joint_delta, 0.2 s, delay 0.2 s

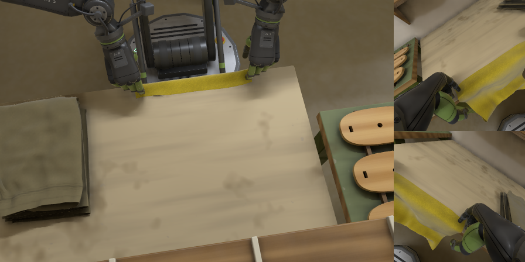R joints 89 52 -115 128 41 -57 92, 398 -139 18, -14 16 -98, 99 9 -12, 27, tips 15 18 124, 15 76 125, 7 44 74, -10 40 66, -22 39 60. L joints 88 54 -114 129 41 -57 91, 394 146 19, -14 -16 -98, -99 8 13, 28, tips 15 -17 124, 14 -78 126, 7 -43 75, -10 -40 66, -21 -40 59. Torso joints 378. Base. Camera 923 -66 931, -37 6 -93, 14 99 0

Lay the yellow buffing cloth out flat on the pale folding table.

R497502498504501497500499t500500500i499499500m500500500r500500500l500500500 L496499498503502497501499t500500500i501502500m500500500r500500500l500500500 B500500500
